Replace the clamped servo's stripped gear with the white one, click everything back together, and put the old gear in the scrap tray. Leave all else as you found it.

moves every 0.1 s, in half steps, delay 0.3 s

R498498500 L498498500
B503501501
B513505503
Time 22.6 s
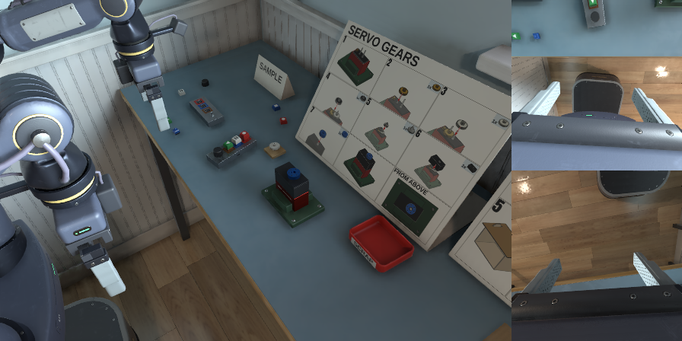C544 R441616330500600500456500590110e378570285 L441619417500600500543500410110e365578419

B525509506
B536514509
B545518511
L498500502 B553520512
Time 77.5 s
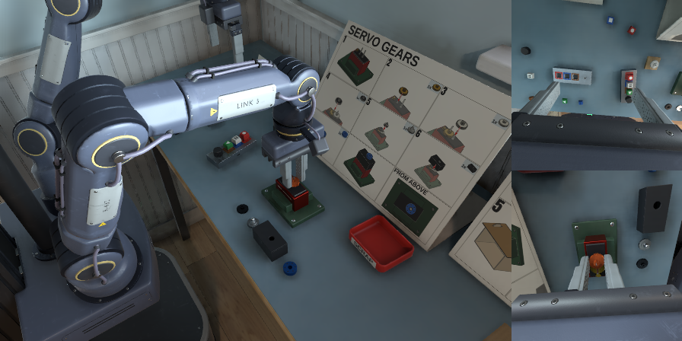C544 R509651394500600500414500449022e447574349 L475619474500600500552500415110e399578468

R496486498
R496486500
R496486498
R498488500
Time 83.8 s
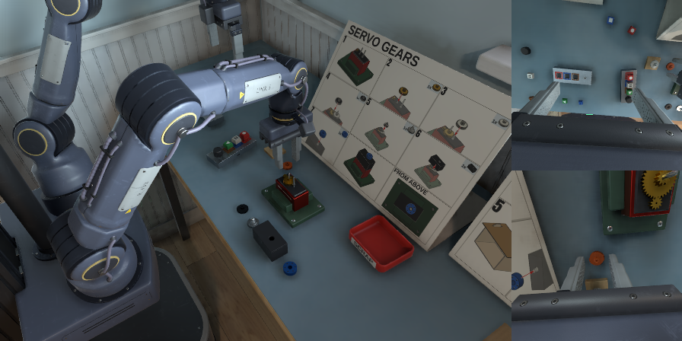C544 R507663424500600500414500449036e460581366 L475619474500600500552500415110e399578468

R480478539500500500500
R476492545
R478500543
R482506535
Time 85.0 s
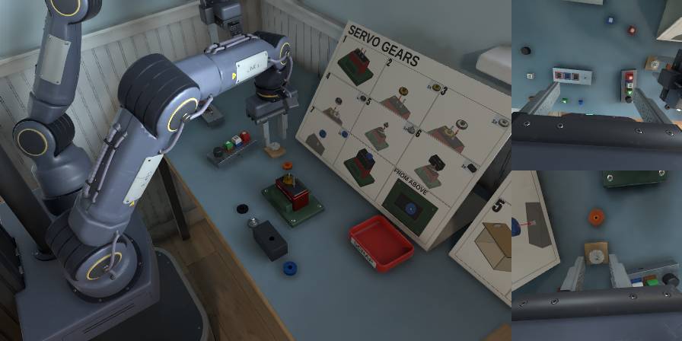C544 R500659438500600500414500449036e460581373 L475619474500600500552500415110e399578468

R498504500
R498510500
R498512502
R498514502
R496512500
R498508500
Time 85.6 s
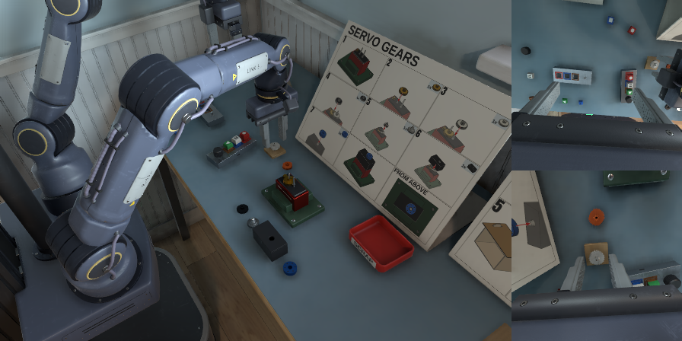C544 R500661438500600500414500449036e460582374 L475619474500600500552500415110e399578468

R498504500
hold
R498500498
hold
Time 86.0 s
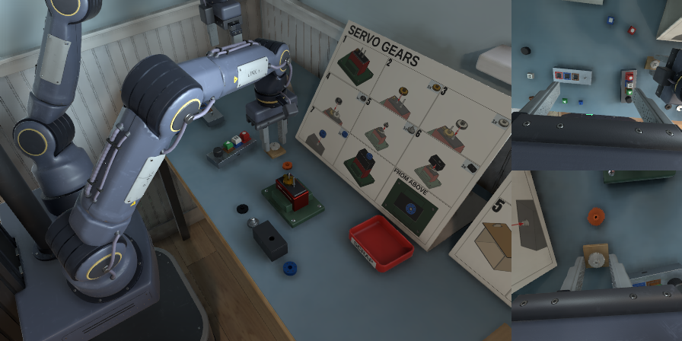C544 R500664438500600500414500449036e461582374 L475619474500600500552500415110e399578468

hold
R498498500500500500495
hold
R500498500
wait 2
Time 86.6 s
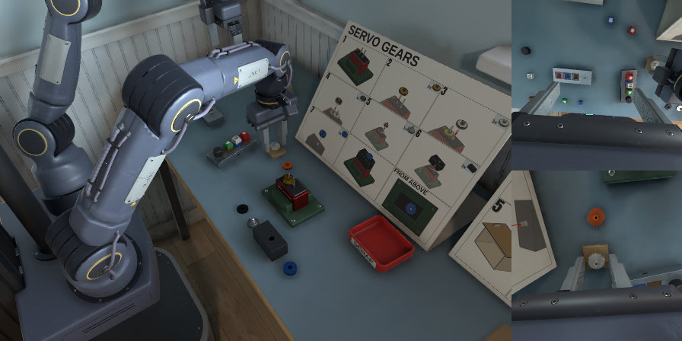C544 R500664438500600500414500449036e461582374 L475619474500600500552500415110e399578468

R498500500500500500496
hold
R498498500500500500496
hold
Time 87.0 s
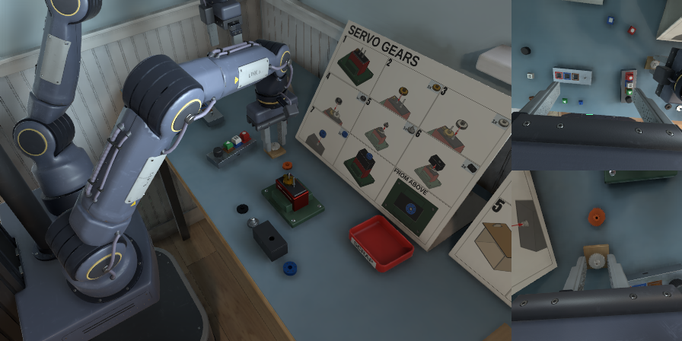C544 R500664438500600500414500449027e461582374 L475619474500600500552500415110e399578468

R498498498500500498496
hold
R498498500500500500496
hold
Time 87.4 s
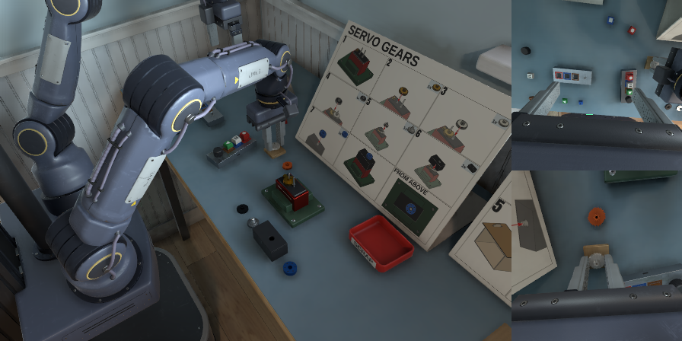C544 R500664438500600500414500449022e461582374 L475619474500600500552500415110e399578468

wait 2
R498498498500500500505
R498496498
R498494500
R498492500
R498490500
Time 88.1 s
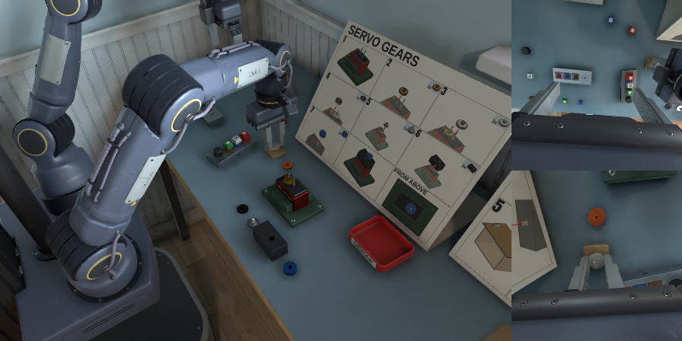C544 R500664438500600500414500449022e461582374 L475619474500600500552500415110e399578468

R498488500
R500488500
R500486500
R498486500
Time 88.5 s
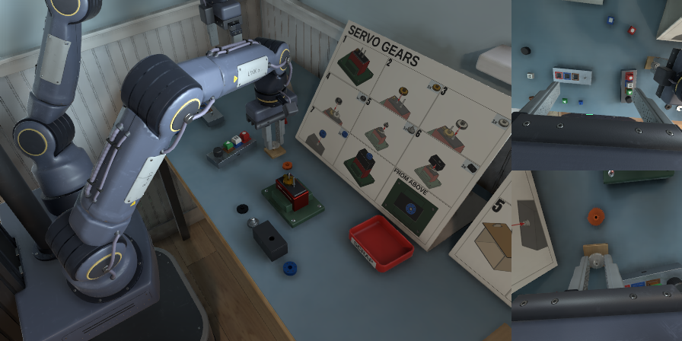C544 R500662438500600500414500449022e460582374 L475619474500600500552500415110e399578468

R498488500
R498492500
hold
hold
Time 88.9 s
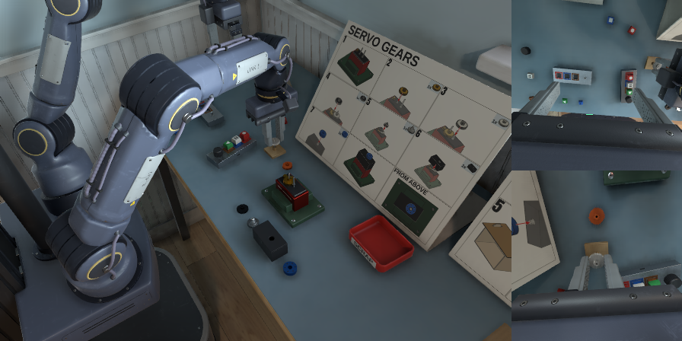C544 R500660438500600500414500449022e460581374 L475619474500600500552500415110e399578468

R498498498
hold
R498496498
R500492498
R500484498
R500474498
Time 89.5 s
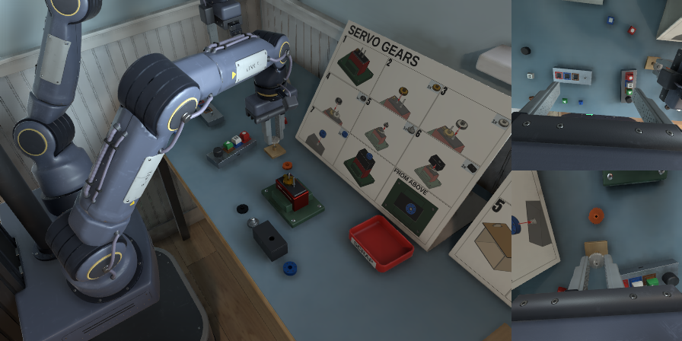C544 R500659438500600500414500449022e460581374 L475619474500600500552500415110e399578468

R500462496
R502454492
R503450484
R505450472
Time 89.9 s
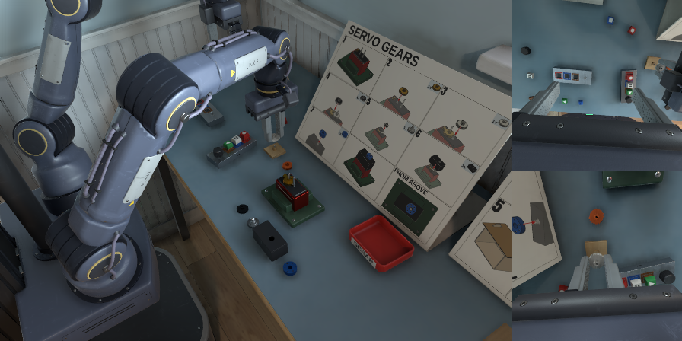C544 R500655438500600500414500448022e459580373 L475619474500600500552500415110e399578468

R508456456
R509470440
R511482427
R513492423
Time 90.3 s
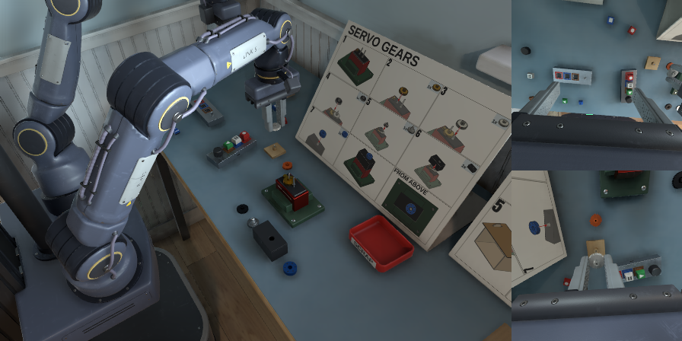C544 R502644433500600500414500449022e456578368 L475619474500600500552500415110e399578468

R513498423
R511500425
R511498429
R511498431
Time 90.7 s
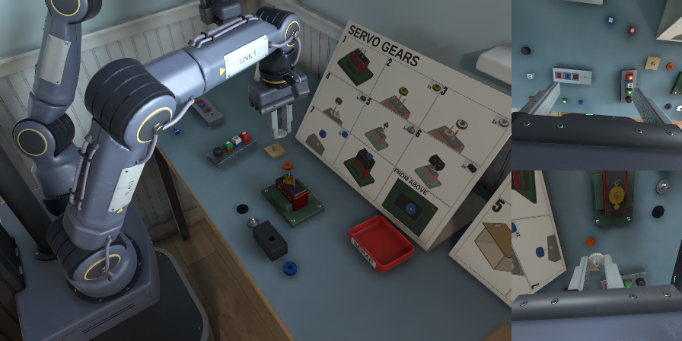C544 R505641417500600500414500449022e452576358 L475619474500600500552500415110e399578468

R509502438
R508504446
R506510458
R503518472
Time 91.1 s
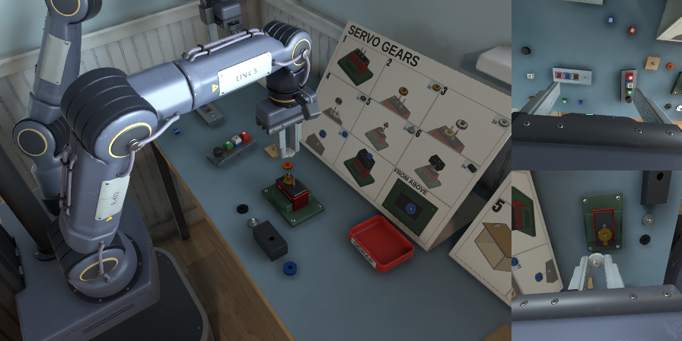C544 R507642402500600500414500449022e448574351 L475619474500600500552500415110e399578469

R501518486
R500514494
R498508500
hold
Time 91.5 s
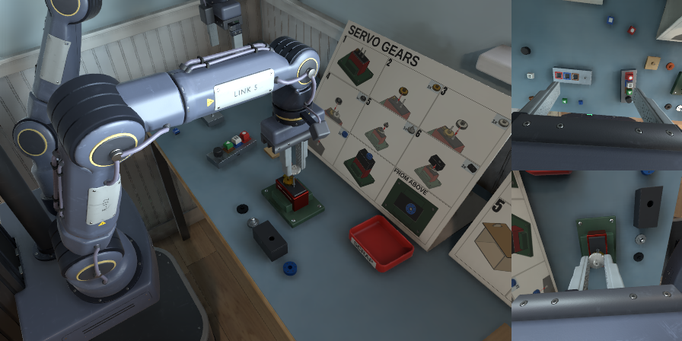C544 R509645394500600500414500449022e446574349 L475619474500600500552500415110e399578468

hold
hold
hold
R496500502
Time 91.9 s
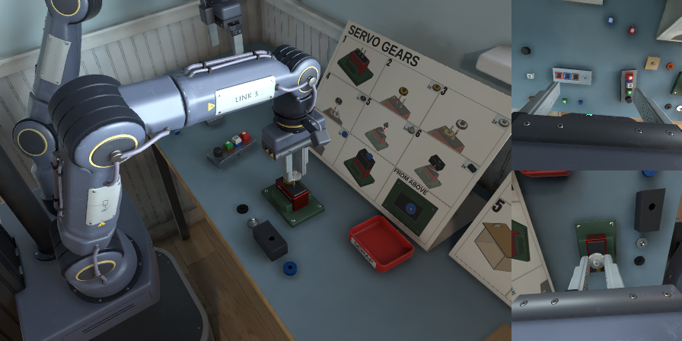C544 R509646394500600500414500449022e446574349 L475619474500600500552500415110e399578468

hold
R496500502
R496500502
hold
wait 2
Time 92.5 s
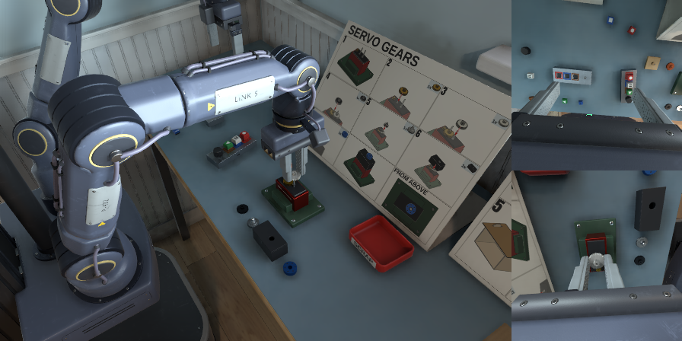C544 R509647394500600500414500449022e446574349 L475619474500600500552500415110e399578468

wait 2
R498500498
hold
R498502500
R498502500
R498502500
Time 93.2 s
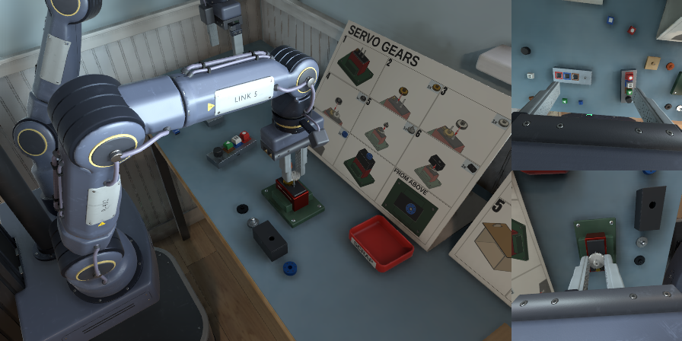C544 R509647394500600500414500449022e446574349 L475619474500600500552500415110e399578468

R498502500
R498502500
R498502500
R498502500
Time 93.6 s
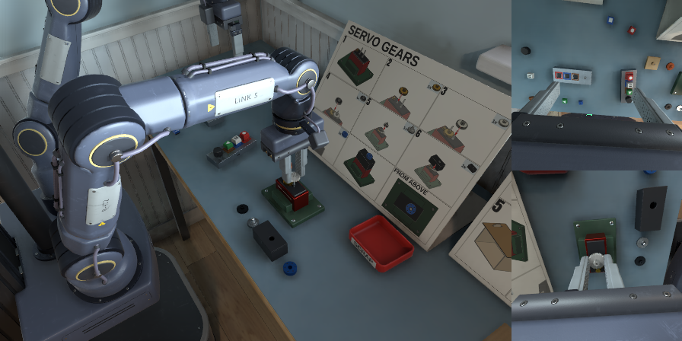C544 R509648394500600500414500449022e447574349 L475619474500600500552500415110e399578468

R498502500
hold
R498502500
hold
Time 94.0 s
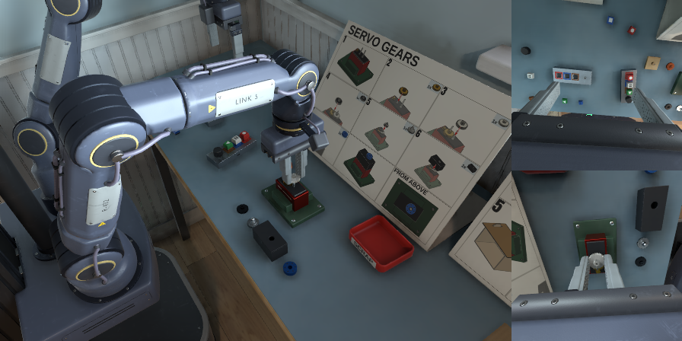C544 R509649394500600500414500449022e447574349 L475619474500600500552500415110e399578468

R498502500
R498502500
R498502500
R498502500
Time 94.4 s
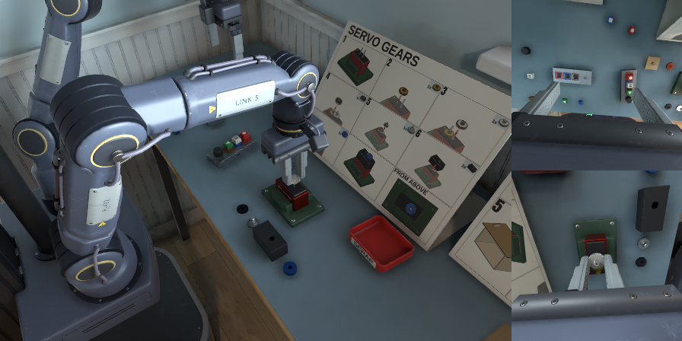C544 R509649394500600500414500449022e447574349 L475619474500600500552500415110e399578468

R498502500
hold
R498502500
hold
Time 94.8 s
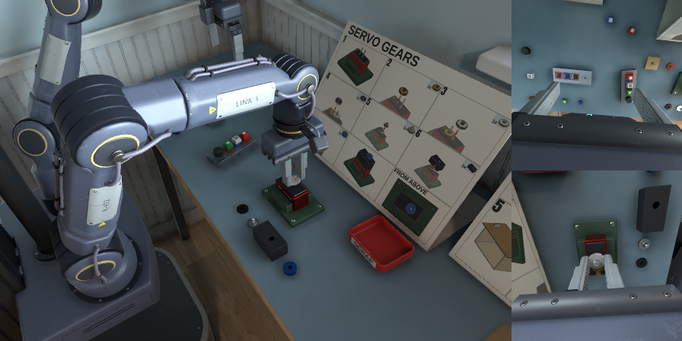C544 R509650394500600500414500449022e447574349 L475619474500600500552500415110e399578468

R498502500
R498502500
R498502500
R498502500
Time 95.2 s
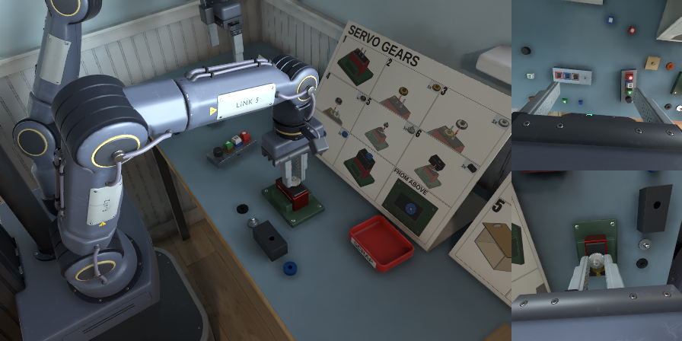C544 R509651394500600500414500449022e447574349 L475619474500600500552500415110e399578468

R498502500
R498502500
R498502500
hold
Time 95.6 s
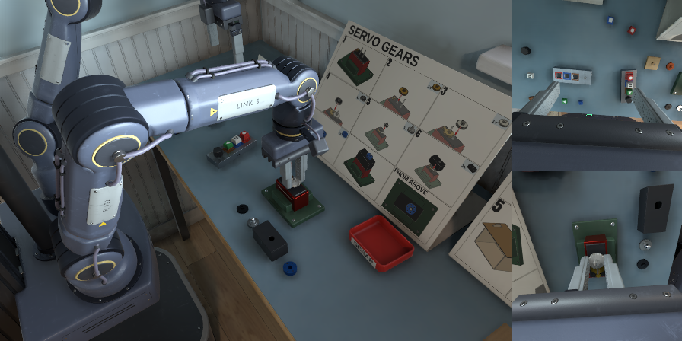C544 R509652394500600500414500449022e447574349 L475619474500600500552500415110e399578468

R498502500
hold
R498502500
hold
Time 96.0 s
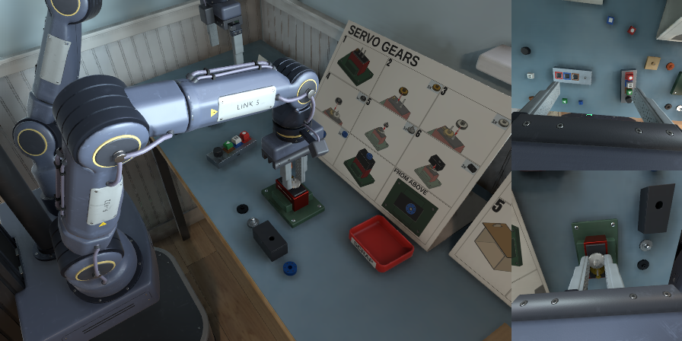C544 R509652394500600500414500449022e448574349 L475619474500600500552500415110e399578468

R498498500
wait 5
R498498500500500500514
R498498500500500500513
hold
hold
hold
hold
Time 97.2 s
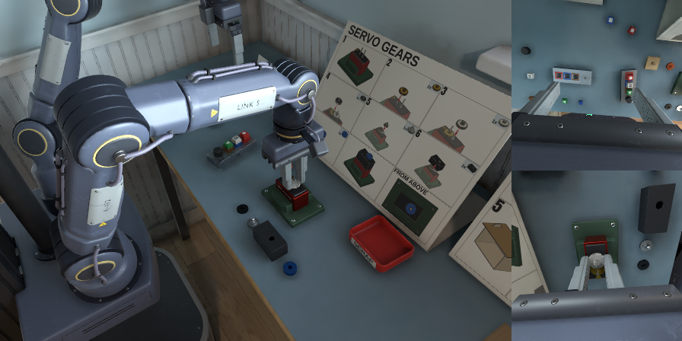C544 R509653394500600500414500449029e448574349 L475619474500600500552500415110e399578468

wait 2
R498494500
R498490500
R496480500
R496470500
R492462500
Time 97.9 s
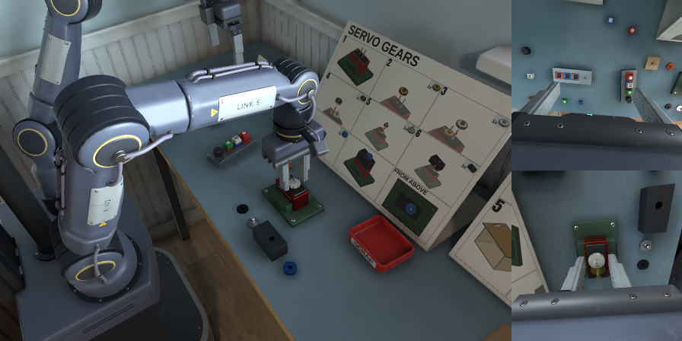C544 R509652394500600500414500449035e447574349 L475619474500600500552500415110e399578468

R484460499
R468470497
R450484496
R438494495
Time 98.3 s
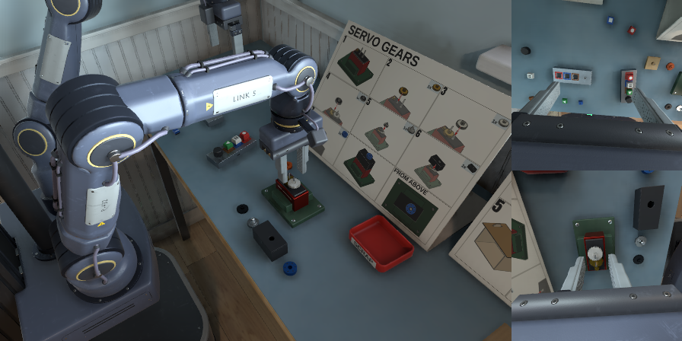C544 R507644394500600500414500448035e445573348 L475619474500600500552500415110e399578468

R434502495
R434516495
R438530497502500500500
R444540498
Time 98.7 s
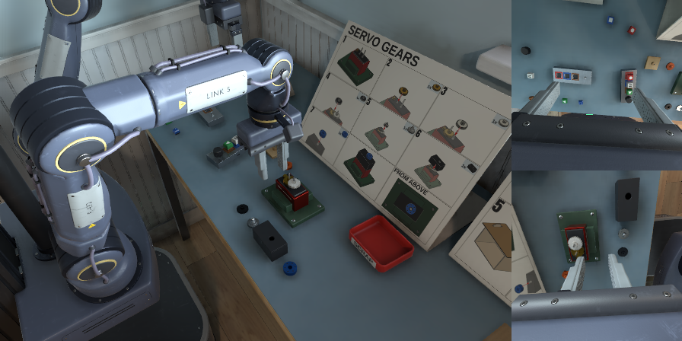C544 R495643393500600500414500449035e436571343 L475619474500600500552500415110e399578468

R452544498500500500500
R466550499
R480554499
R490552498
